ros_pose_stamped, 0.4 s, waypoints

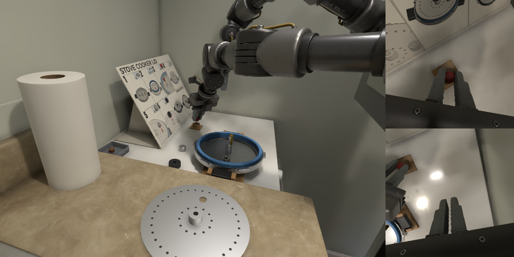R 579 -257 161, 0 0 -100, 0 -100 0, 6. L 652 -143 48, 34 -26 -90, -61 -79 0, 16. Base. Camera 360 645 391, 33 -84 -43, -92 -38 4
right_pose: {position: {x: 0.5787, y: -0.2574, z: 0.1605}, orientation: {x: 1.000, y: 0.000, z: 0.000, w: 0.001}}
right_gripper: {position: 0.0060}
left_pose: {position: {x: 0.6522, y: -0.1435, z: 0.0481}, orientation: {x: 0.924, y: -0.313, z: 0.206, w: 0.072}}
left_gripper: {position: 0.0164}
base: {forward: 0.0000, left: 0.0000, turn_left: 0.000}

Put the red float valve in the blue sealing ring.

right_pose: {position: {x: 0.5787, y: -0.2573, z: 0.1606}, orientation: {x: 1.000, y: 0.000, z: 0.000, w: 0.000}}
right_gripper: {position: 0.0080}
left_pose: {position: {x: 0.6335, y: -0.1137, z: 0.1031}, orientation: {x: 0.918, y: -0.331, z: 0.206, w: 0.075}}
left_gripper: {position: 0.0004}
base: {forward: 0.0001, left: 0.0000, turn_left: 0.000}
